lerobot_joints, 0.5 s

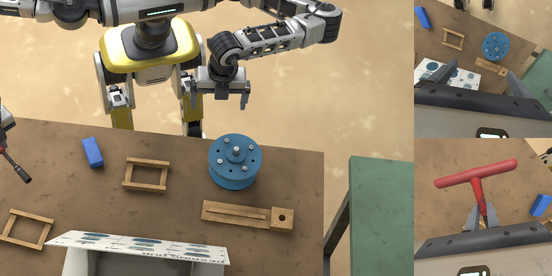R joints 63 112 -83 121 -91 69 -16, 238 -477 942, 0 0 -100, -45 89 0, 17. L joints 106 29 -82 105 108 -101 -116, 381 74 1144, 0 -1 -100, 26 97 0, 110. Torso joints 455. Base. Camera 1249 -288 2466, -50 20 -84, 28 96 6
{"right_j1.pos": 62.7, "right_j2.pos": 111.9, "right_j3.pos": -82.8, "right_j4.pos": 121.5, "right_j5.pos": -91.1, "right_j6.pos": 69.2, "right_j7.pos": -16.3, "right_grip.pos": 15, "left_j1.pos": 106.4, "left_j2.pos": 28.7, "left_j3.pos": -81.5, "left_j4.pos": 104.9, "left_j5.pos": 108.3, "left_j6.pos": -101.3, "left_j7.pos": -115.9, "left_grip.pos": 100, "t1.pos": 454.8, "forward.pos": 0.0, "left.pos": 0.0, "turn_left.pos": 0.0}

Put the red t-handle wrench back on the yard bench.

{"right_j1.pos": 62.6, "right_j2.pos": 117.6, "right_j3.pos": -92.9, "right_j4.pos": 117.8, "right_j5.pos": -92.0, "right_j6.pos": 60.4, "right_j7.pos": -44.7, "right_grip.pos": 0, "left_j1.pos": 106.2, "left_j2.pos": 28.8, "left_j3.pos": -81.6, "left_j4.pos": 105.0, "left_j5.pos": 108.1, "left_j6.pos": -101.2, "left_j7.pos": -115.9, "left_grip.pos": 100, "t1.pos": 456.4, "forward.pos": 0.1, "left.pos": 0.0, "turn_left.pos": 0.0}
